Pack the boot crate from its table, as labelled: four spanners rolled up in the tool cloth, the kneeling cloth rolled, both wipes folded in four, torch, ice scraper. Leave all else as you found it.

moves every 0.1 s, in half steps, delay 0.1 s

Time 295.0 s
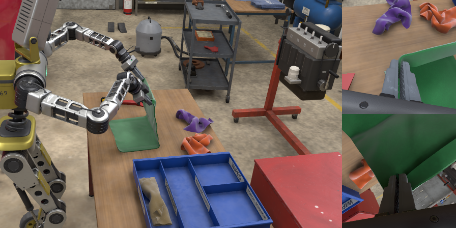C529 R491725674554574541482462591003e441699583 L478724737567572484477500403005e376676777

R534536508498502499500 L531538508500496500500
R535536506498502499500 L532536506500496500500
R532536506498502499500 L532536506500496500500
R534536508497502498500 L533536509502496501500e530506482
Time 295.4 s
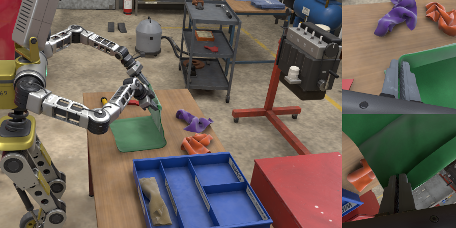C529 R499733675554574540483464592003e441702587 L486732738567573486480500402005e382679774

R533534509 L533536509502496501500
R532534506498502499500 L535534510
R532536506 L532538511499496502500
R534536508498502499500 L530538510
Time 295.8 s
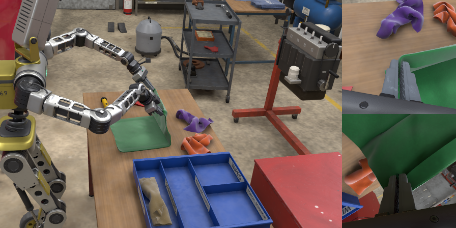C529 R506741677555574538484465592003e441705592 L493740740567573488482500402005e389682770

R534536508 L530536510500496500500
R534536508498502496500 L530536510502496501500
R534536508 L531536508502496501500
R536536509498502499500 L532536506502496501500
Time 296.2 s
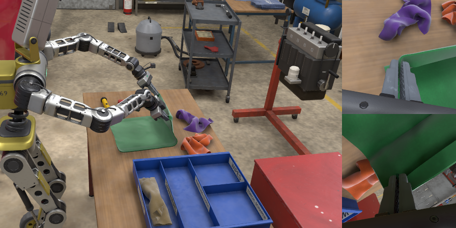C529 R513749679557574537484466593003e441707598 L499748742566574490485500401005e395686766

R536536509498502499500 L532536506500496500500
R531534508 L531532505500496500500
R519520504498502499500 L519520504
L507506500
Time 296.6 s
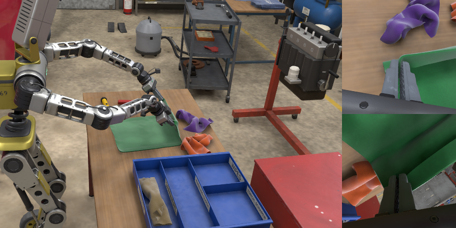C529 R520756680557574536485467593003e441709607 L506755743566574491487500401005e401692760

hold
hold
hold
R500500500
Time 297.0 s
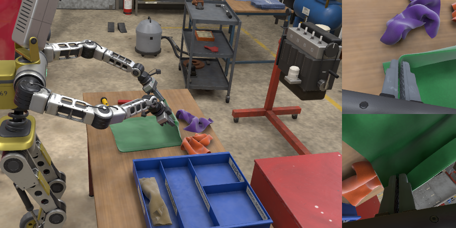C529 R521756680558574535485467593003e441709608 L506755743566574492488500401005e402693758

R500502500 L500502503
R503510502498502499500 L502508504500498500500
R508516503500502497500 L505514504
R509518504 L505518504500498497500
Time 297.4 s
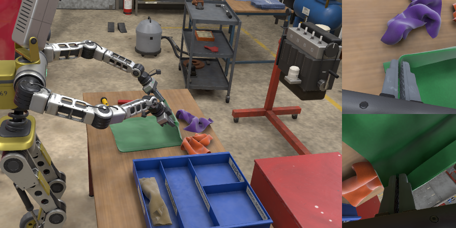C529 R521757681558574534485468594003e440709609 L507756743566574492488500401005e402694758

R509518502500500497500 L503518502500498497500
R508516503498500496500 L502520504501498498500
R508518506498502496500 L504518505501498498500
R509518504500502497500 L504518505500498497500
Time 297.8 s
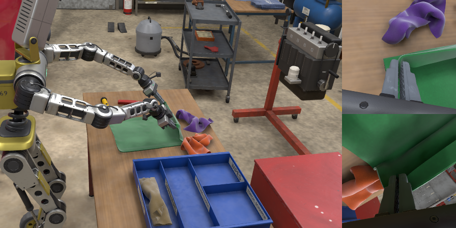C529 R523761682560572534485468594003e440711612 L507760744568573493489500401005e402696757

R508516503500502497500 L502518504500496497500e504508495
R508516503 L502520504e506506492
R509516504500500497500 L505518504501498498500e507508490
R509518504501500496500 L505520504500498497500e504512491
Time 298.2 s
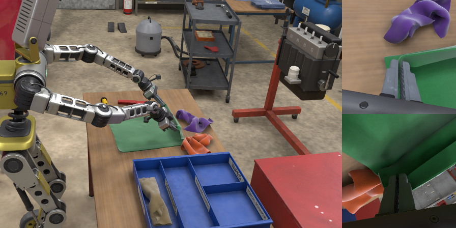C529 R525765682561571534485469594003e438712616 L508764745569572494491500400005e403698756

R508518503499502494500 L502520504
R505518504499502494500 L502518504500498497500
R506518502501502496500 L501518506501496498500
R508516503501502496500 L502518504501496498500
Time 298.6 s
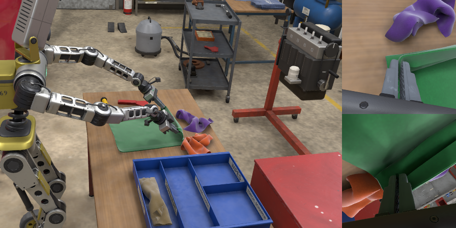C529 R526769683564569533484469594003e437713620 L509768746570571495493500400005e404701754

R509516502499502494500 L505518504500498497500
R508518503499500494500 L504518505500498497500
R506518505499500494500 L502518504
R502518501501502496500 L497518500501498498500
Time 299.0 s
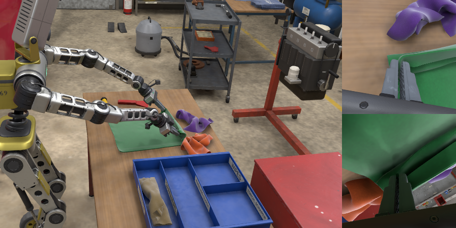C529 R528772684567567533484470594003e435714626 L509772746572570496494500400005e404704752

R497518500501502496500 L494520498500498497500
R494518498501500496500 L496518499
R493516500502500494500 L494518501500500497500
R491514496502500494500 L491516498
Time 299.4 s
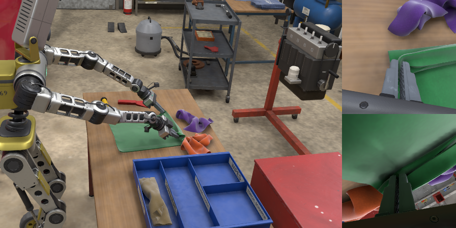C529 R527776684569564533483470594003e433716628 L509776746573569496495500400005e404706752

R489514495501500496500 L485516497501500498500
R488512493501500496500 L485514494501500498500
R488510496501500496500 L485514497e497492508
L490512497500500500500e499496504
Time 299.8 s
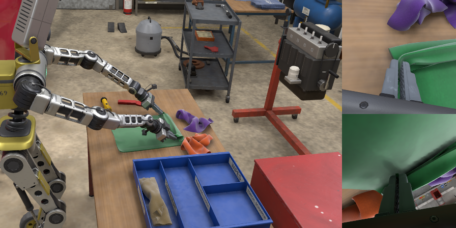C529 R524779683571561534482469593003e434719622 L506778745574567496495500400005e403706753

hold
hold
hold
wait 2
R503502500
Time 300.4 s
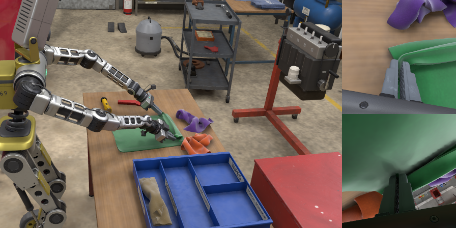C529 R524779683572561534482469593003e434720620 L506778745575566496495500400005e402705754

hold
hold
R501470496498500506500 L500478500500502507500
R498440493497500510500e529464454 L504446498500506510500
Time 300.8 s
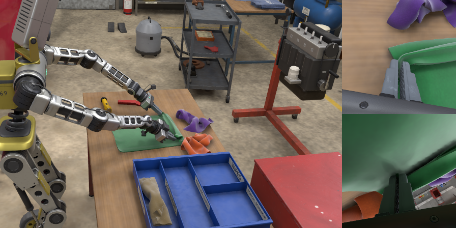C529 R524779683571561534482469593003e434720620 L506778745575566496495500400005e402705754

R496422492498498513500 L508424496500508510500
R496424492497498515500 L504422495501508508500
R493426492498498513500 L495426494501506508500
R482430491499498512500 L483432493501506506500
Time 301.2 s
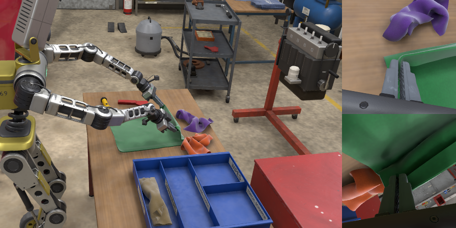C529 R523763681565568534484469594003e439712612 L506763744570571493489500401005e402697757

R467436488501498508500 L470436490500506503500
R456442485501498506500 L458440489499506502500e464450538
R450446483502498504500 L451442486500504500500
R449444485502498504500 L449444485500504500500
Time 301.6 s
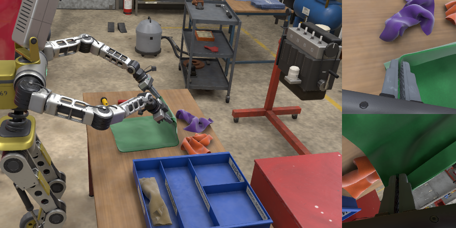C529 R516750679561571535484468593003e442706602 L499749742568573490485500401005e397687764

R448444487502498504500 L449446485500504500500
R448442487502498504500 L449444488500504500500
R446444485502498504500 L449444488499506502500
R445444487502498504500 L451444486499506502500
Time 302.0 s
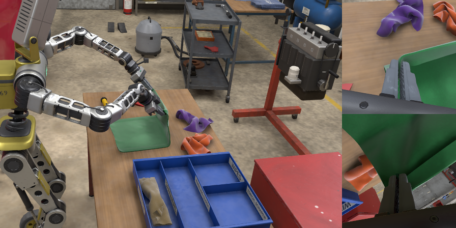C529 R505738676558572537483466592003e442702591 L488737739568573488482500402005e387680771

R445444490501498506500 L450444483500506500500e456470520
R447442491501498506500 L450444483500504500500
R448444489504496505500 L450444483500504500500
R449442488 L451442486500506500500
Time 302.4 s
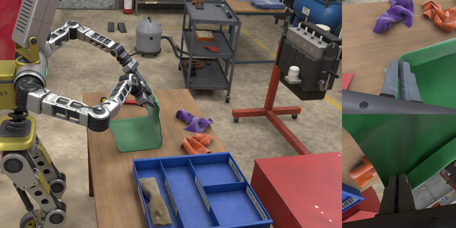C529 R493726674555573539483464592003e442698585 L478725736567573485479500402005e378674776

R448446487503496502500 L449442485498506499500
R447446488503496502500 L450442483498506499500
R445448487505496504500 L449444482498506499500
R445446487 L449442482500506497500
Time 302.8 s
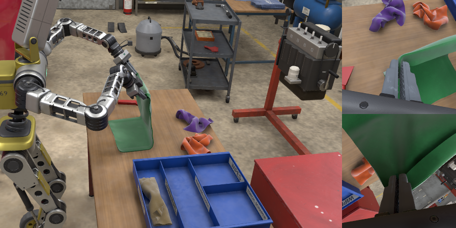C529 R482714671553573543481461590003e441693579 L467713733567572482475500403005e369672779

R443446486503498502500 L447442484498506499500
R444444489505496504500 L448442487500506500500e461490506
R445444490 L449444488500506500500e462488504
R447444488503496502500 L451444489500506497500
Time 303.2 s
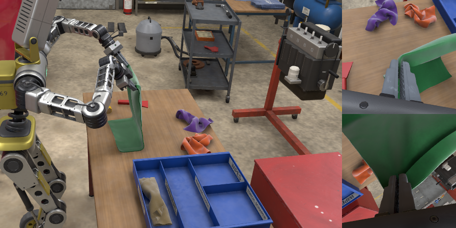C529 R470702668551573546480458588003e440688576 L455700730567571479471500404005e360670781

R449444488503496502500 L450446491500506497500
R451446486505496504500 L448446489498506499500
R448444487505496504500 L449446485498506499500
R445444487505496504500e493462490 L447446484498506499500
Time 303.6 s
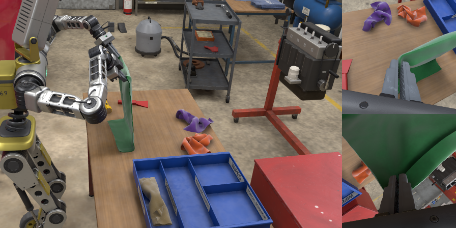C529 R459691666548572549478455587003e439682574 L444689728568570476467500406005e352670782

R443448486503496502500e493464492 L445446487498506499500
R445450484504496501500e493472492 L444448489500506500500
R442454485506494499500e492474491 L443452486501506498500
R437456484507494500500 L442456485500508497500
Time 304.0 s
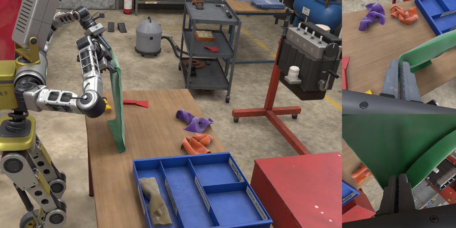C529 R447679663546571553476453585003e437675572 L432677726567569473463500407005e346670783

R435458484507494500500 L442456485498508499500
R436458485506494499500 L441456486500508500500
R439456485506494499500 L438454487500508500500
R441460486507496500500 L439456488498508499500
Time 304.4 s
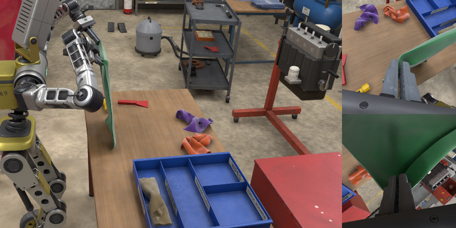C529 R433670659545568558472449581003e435669571 L420668722566568469458500409005e342671783

R462476492 L462472492
R487492498
R502500501500498500500
R502500501 L503500500500502500500
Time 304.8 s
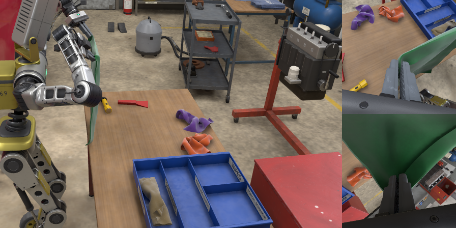C529 R426666658544567560471447580003e434665571 L413663721566568467455500411005e340671783

L500500500
hold
hold
hold
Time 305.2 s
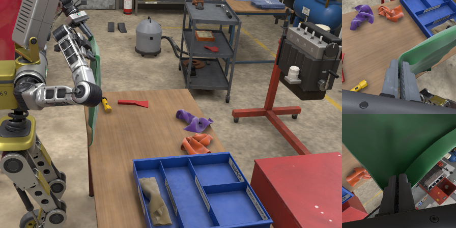C529 R426666658544567560471447580003e434665571 L413663721566567466455500411005e340671783

hold
R503522502 L500522500502498501500
R505544504499502502500 L504544501502496501500
R508552506498502503500 L510554503500494503500
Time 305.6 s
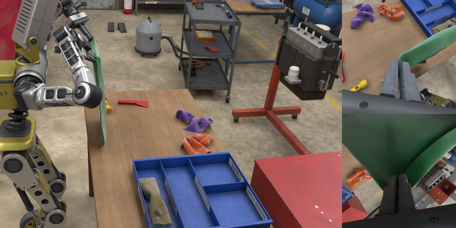C529 R427669658544567560471447580003e434666571 L413666721566568467455500410005e340671783

R511550505498502503500 L514552505500494503500
R522546507496504502500 L521546508502494501500
R533542509494504501500 L532542511502494501500
R537540510496504499500 L535540510500494503500
